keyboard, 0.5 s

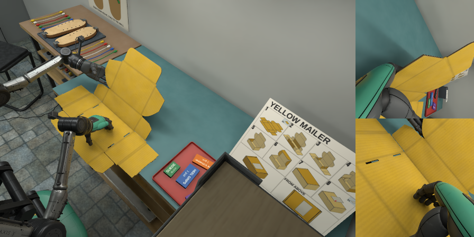R -258 810 565, 1 100 1, 38 -1 93, 80, tips 15 -1 124, 21 94 125, 4 94 124, -12 95 122, -28 95 107. L -249 694 795, 61 -18 -78, -69 -61 -40, 96, tips 15 12 123, 21 -105 124, 3 -107 125, -13 -107 122, -28 -105 102. Base. Camera 826, 7 76 64, 100 -10 0

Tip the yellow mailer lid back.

R> z2 thumb 0 1 1 middle 0 1 1 L> a39 r8 s42 i18 e4 l5 index 0 -1 0
